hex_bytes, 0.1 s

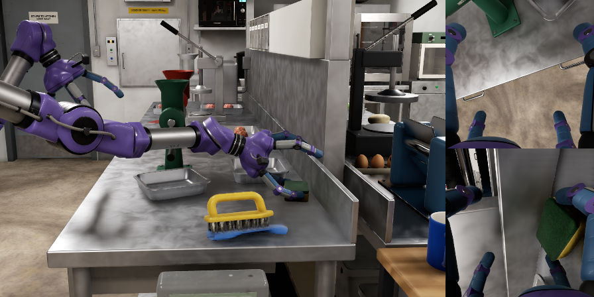R 216 347 1273, 92 37 12, -35 65 67, 150, tips 0 -86 179, 82 0 179, 0 84 179, -82 0 179. L -411 217 1444, 49 85 16, 39 -5 -92, 195, tips 0 110 179, 110 0 179, 0 -110 179, -110 0 179. Camera 1308, 0 22 98, 100 0 0

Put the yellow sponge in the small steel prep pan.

80380B8038008008004E68008318018278008008007D78017D9800800800800800800800800000800800800800800800800800800800800800
